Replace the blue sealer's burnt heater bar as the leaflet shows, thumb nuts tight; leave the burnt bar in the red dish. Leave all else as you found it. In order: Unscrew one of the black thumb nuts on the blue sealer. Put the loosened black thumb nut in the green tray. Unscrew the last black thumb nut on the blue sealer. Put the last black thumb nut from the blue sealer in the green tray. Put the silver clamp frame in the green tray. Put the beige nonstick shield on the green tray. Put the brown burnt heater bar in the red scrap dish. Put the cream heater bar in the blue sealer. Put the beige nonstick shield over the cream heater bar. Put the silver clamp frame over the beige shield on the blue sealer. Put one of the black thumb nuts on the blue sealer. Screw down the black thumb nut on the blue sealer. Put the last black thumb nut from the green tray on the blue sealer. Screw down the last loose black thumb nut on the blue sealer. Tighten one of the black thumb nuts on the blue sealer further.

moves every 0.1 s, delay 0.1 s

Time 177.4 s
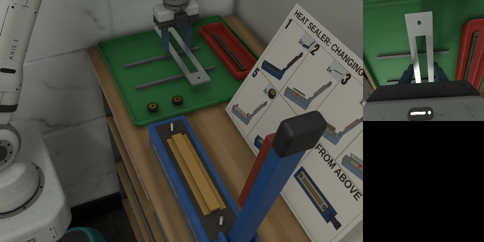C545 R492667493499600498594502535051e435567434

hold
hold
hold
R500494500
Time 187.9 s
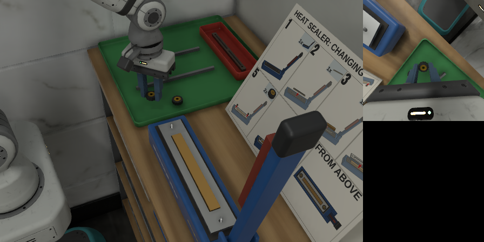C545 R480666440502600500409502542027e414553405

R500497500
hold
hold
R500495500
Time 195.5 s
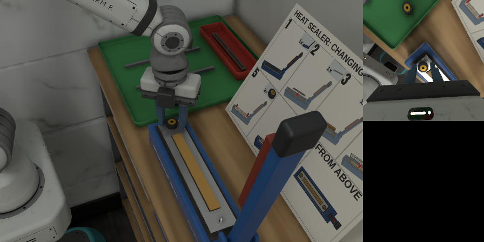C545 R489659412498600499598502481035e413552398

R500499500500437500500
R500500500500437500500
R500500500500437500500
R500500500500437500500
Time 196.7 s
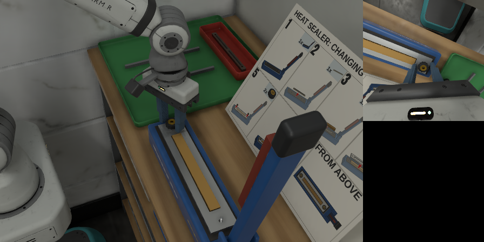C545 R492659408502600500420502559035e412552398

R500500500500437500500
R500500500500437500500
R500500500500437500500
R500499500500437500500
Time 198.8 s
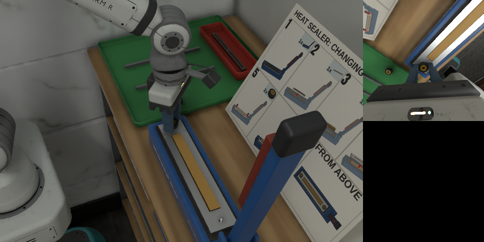C545 R493659412500600502451501413027e413552398

R500500500500563500500
R500499500500563500500
R500499500500563500500
R500499500500563500500
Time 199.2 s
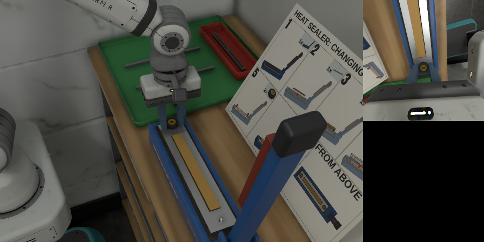C545 R493659410501600501401501484027e413552398

R500499500500563500500
R500499500500564500500
R500499500500564500500
R500499500500563500500
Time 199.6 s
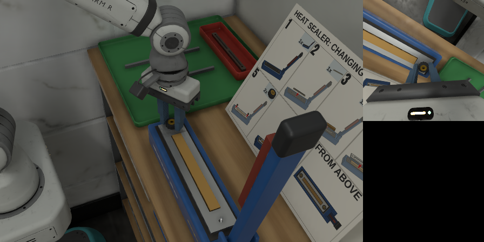C545 R492659408502600500426501567027e412552398

R501499500500563500500
R501499500500563500500
R501499500500563500500
R500499500500563500500
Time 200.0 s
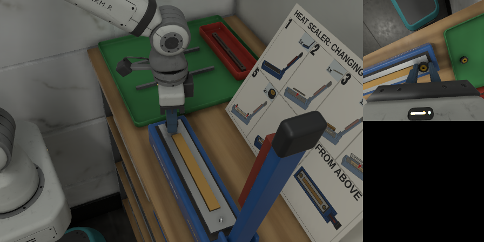C545 R489659409501600498507501600027e413552398

R500499500500563500500
R500499500500563500500
R500499500500563500500
R500499500500563500500
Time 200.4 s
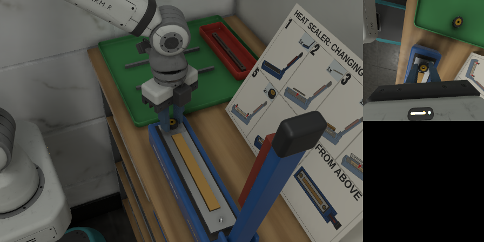C545 R488659410499600498582501557027e412552398

R500499500500563500500
R500499500500563500500
R500499500500563500500
R500499500500563500500
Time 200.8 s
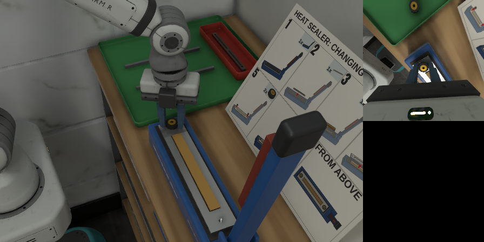C545 R489659413498600500596501472027e412552398

R500499500500563500500
R500499500500550500500
R500499500500526500500
hold
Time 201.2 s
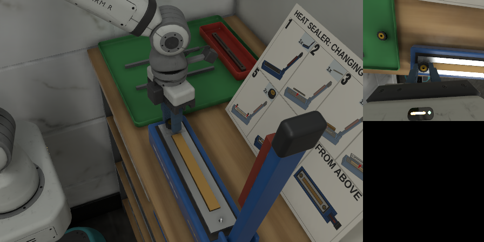C545 R491659413499600501543501410027e412552398

hold
hold
R500499500500500500514
R500499500500500500508
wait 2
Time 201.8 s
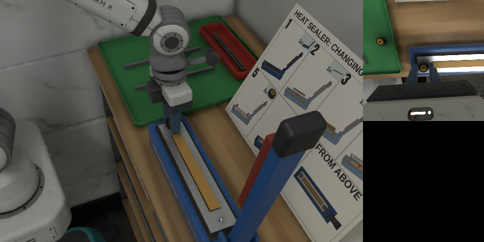C545 R491659413499600501537501407028e413552398

hold
hold
R500500500500487500500
R500500500500463500500
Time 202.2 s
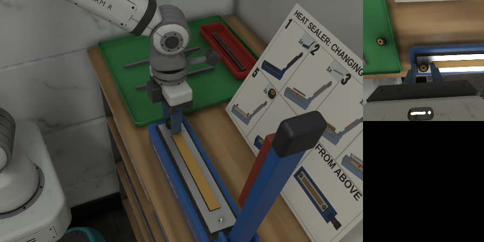C545 R491659413499600501538501408035e412552398

R500500500500444500500
R500500500500438500500
R500500500500437500500
R500500500500437500500
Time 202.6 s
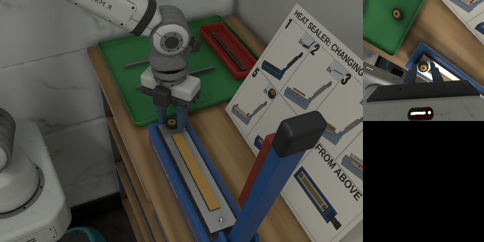C545 R489659413498600500592501460035e412552398

R499500500500437500500
R500500500500437500500
R500500500500437500500
R500500499500437500500
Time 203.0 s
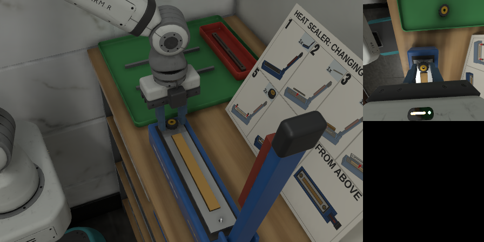C545 R488659411499600498588501547035e412552398

R500500499500437500500
R500499500500437500500
R500500500499437500500
R500500500499437500500
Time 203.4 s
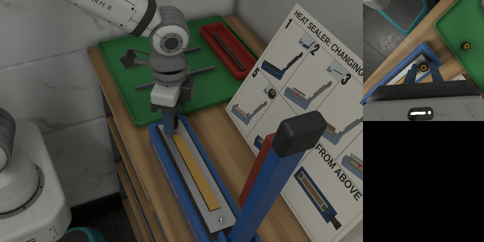C545 R489659409501600499518501598035e412552398

R500500500500437500500
R500500500500437500500
R500500500500437500500
R500500500500437500500
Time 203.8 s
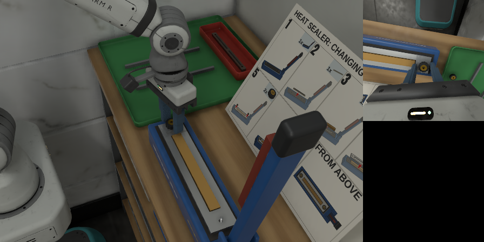C545 R491659408502600500435502576035e412552398

R500500500500437500500
R500500500500437500500
R500499500500437500500
R500499500500437500500
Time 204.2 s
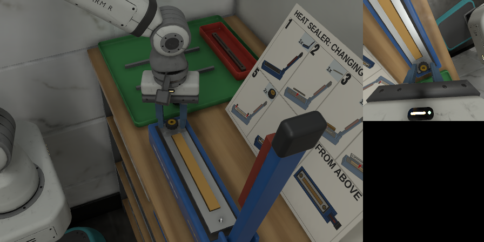C545 R493659410501600501400501496035e413552398

R500500500500437499500
R500500500500437499500
R500500500500437500500
R500500500500437500500
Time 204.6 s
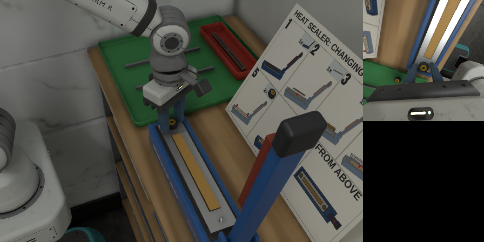C545 R493659412500600502441502419035e413552398

R500500500500451500500
R500500500500474500500
hold
hold
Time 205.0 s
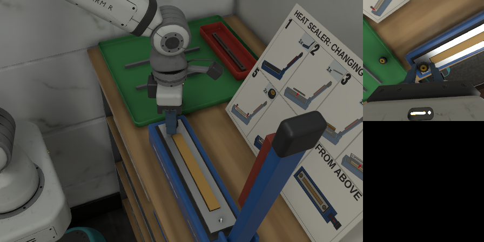C545 R492659413499600502494502400035e413552398

hold
R500499500500501500487
hold
hold
hold
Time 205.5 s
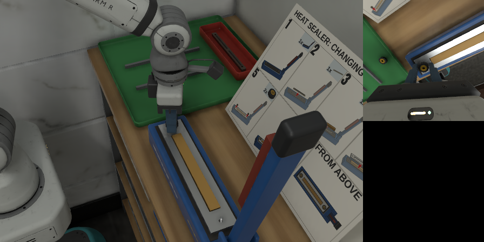C545 R492659413499600502493502400028e413552398

hold
hold
R500500500500513500500
R500500500500537500500
R500500500500555500500
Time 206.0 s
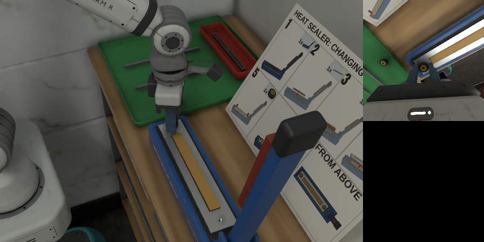C545 R493659413499600502480502402027e413552398

R500500500500562500500
R500500501500563500500
R500500501500563500500
R500500501500563500500
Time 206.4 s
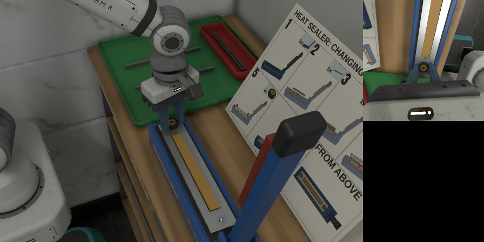C545 R493659410501600502412502452027e413552398

R500500501500563500500
R500500501500563500500
R500500501500563500500
R501500501500563500500
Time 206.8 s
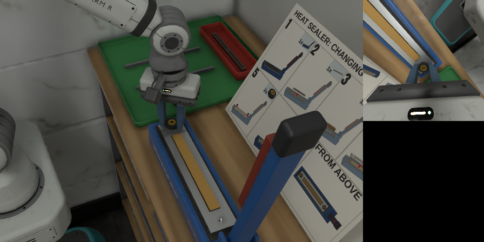C545 R492659408502600500408502539027e413552398

R501500501500563500500
R501500501500563500500
R501500501500563500500
R501500500500563500500
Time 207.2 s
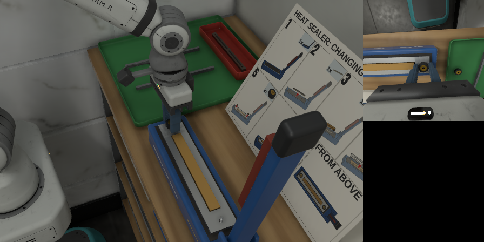C545 R490659408501600499473502596027e413552398

R501500500500563500500
R501500500500563500500
R501500500500563500500
R501500500500563500500
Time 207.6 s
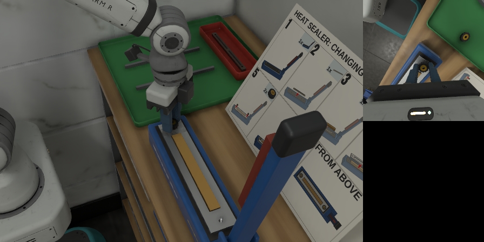C545 R488659410499600498558502581027e413552398

R501500499500564500500
R501500499500564500500
R501500499500563500500
R501500499499563500500
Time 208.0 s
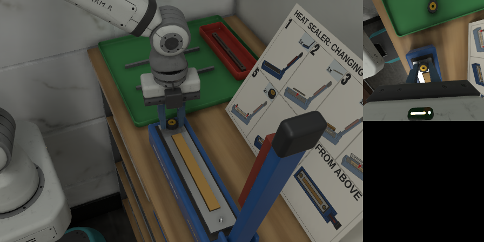C545 R488659412498600500600502504027e413552398

R500500499499563500500
R500500499500563500500
R500500499500563500500
R500500499500550500500
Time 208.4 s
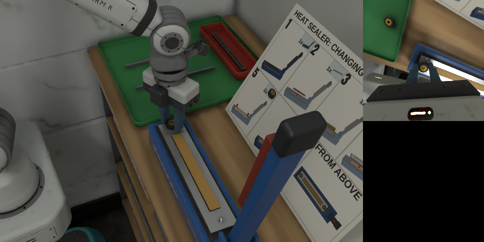C545 R490659413498600501566502425027e413552398

R500500500500526500500
hold
hold
hold
R500500500500500500514
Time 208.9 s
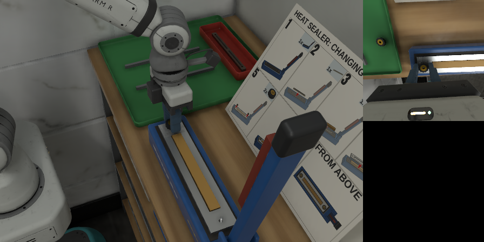C545 R491659413499600501537502407027e413552398

R500500500500500500508
hold
hold
hold
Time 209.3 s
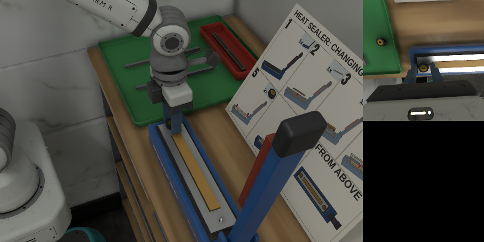C545 R491659413499600501537502407035e413552398

hold
R500500500500486500500
R500500500500463500500
R500500500500445500500
R500499500500438500500
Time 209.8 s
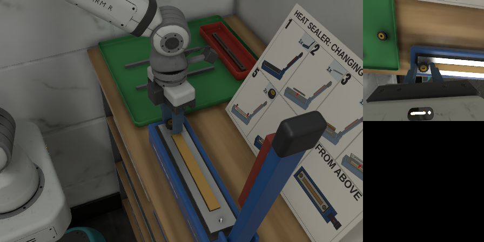C545 R491659413498600501557502418035e413552398

R500499500500437500500
R500500500500437500500
R500500500500437500500
R500500500500437500500
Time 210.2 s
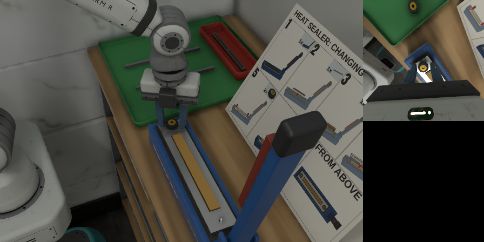C545 R489659412498600499600502492035e413552398

R500500500500437500500
R500500500500437500500
R500500499500437500500
R500500499500437500500
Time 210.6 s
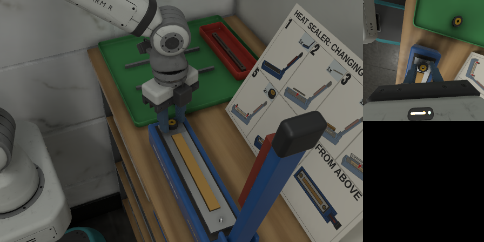C545 R489659410500600498568501573035e413552398

R500500500500437500500
R499500500500437500500
R499499500500437500500
R500499500500437500500
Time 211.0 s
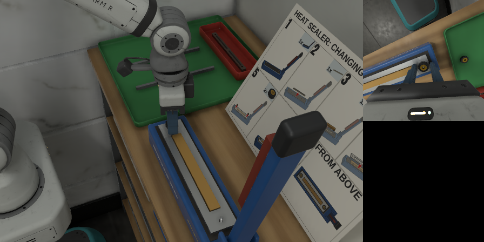C545 R490659408501600499485501599035e413552398

R501500500500437500500
R500501500500437500500
R500500500500437499500
R500500500500437499500
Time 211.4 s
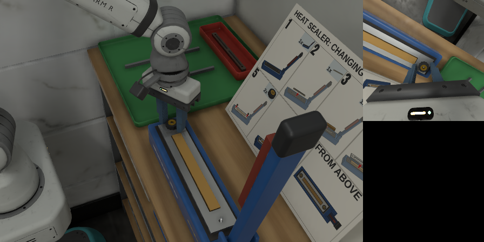C545 R492659408502600500413501550035e413552398

R500500500500437500500
R500500500499437500500
R500499500500437500500
R500499500500437500500
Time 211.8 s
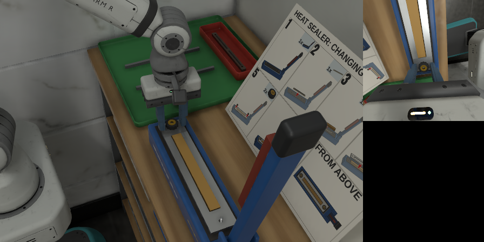C545 R494660410501600502407502464035e413552398

R500500500500437500500
R500500500500437500500
R500500500500450500500
R500500500500474500500
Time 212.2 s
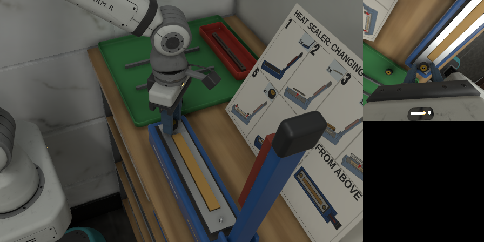C545 R493659413499600502471501404035e413552398

hold
hold
hold
R500499500500500500487
hold
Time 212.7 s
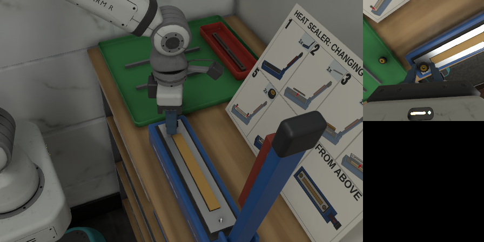C545 R492659413499600501493501400035e413552398

hold
hold
R500500500
hold
R500500500501514500500
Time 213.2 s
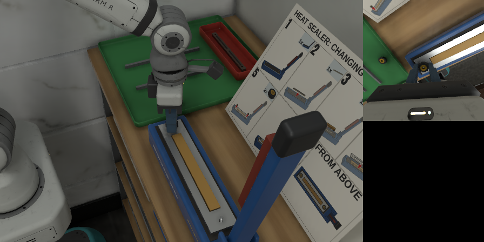C545 R492659413499600501493501400027e413552398

R500500500500537500500
R500500500500555500500
R500500500500562499500
R500500500500563500500
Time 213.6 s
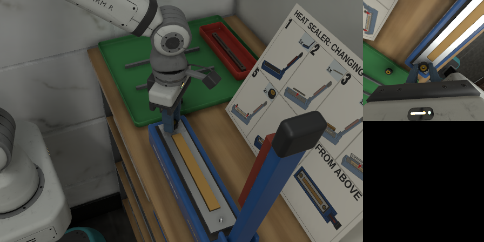C545 R493659412500600502451501413027e413552398

R500500501500563500500
R500500501500563500500
R500500501500563500500
R500500501500563500500
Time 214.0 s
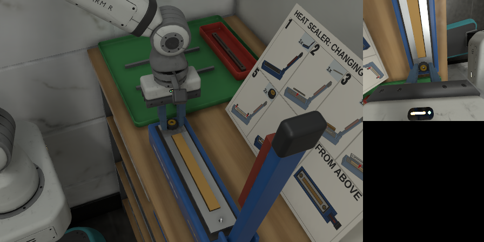C545 R493659410501600501404502473027e413552398

R500500501500563500500
R500500501500563500500
R500500501500564500500
R500500501500564500500
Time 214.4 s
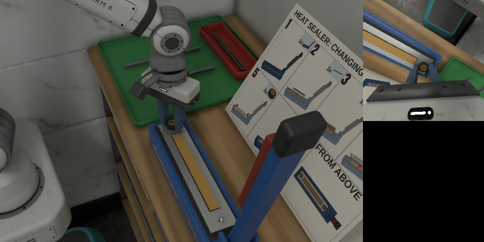C545 R492659408502600500426501567027e413552398

R501500500500563500500
R501500500500563500500
R501500500500563500500
R501500500500563500500
